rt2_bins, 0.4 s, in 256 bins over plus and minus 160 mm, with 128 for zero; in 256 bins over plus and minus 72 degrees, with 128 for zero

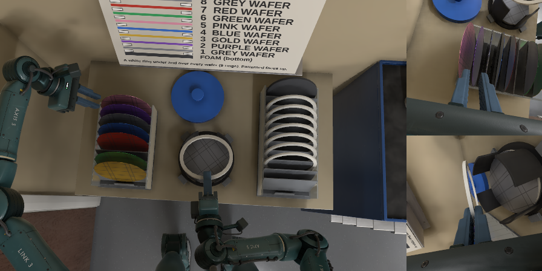R 367 24 986, 89 8 -45, -45 -5 -89, 4. L 553 340 1021, -7 -55 -84, -100 1 8, 16. Base. Camera 309 29 1957, 17 1 -98, 6 -100 0

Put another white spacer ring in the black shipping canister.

0 130 128 100 129 120 128 255 132 121 114 128 143 128 218 128 128 128
